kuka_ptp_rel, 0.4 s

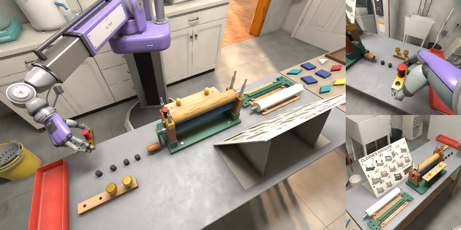R joints 23 82 143 46 -76 -45, 679 -97 121, -19 44 -88, 92 39 0, 78, tips 14 2 122, 24 95 122, 6 95 123, -8 28 64, -17 31 57. Torso joints 654. Base. Camera 991 240 586, -65 -4 -76, 2 100 -7

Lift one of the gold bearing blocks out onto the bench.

PTP_REL {A1 0.00, A2 -3.53, A3 6.8, A4 0.70, A5 2.44, A6 -2.65}
GRIP(63.3)
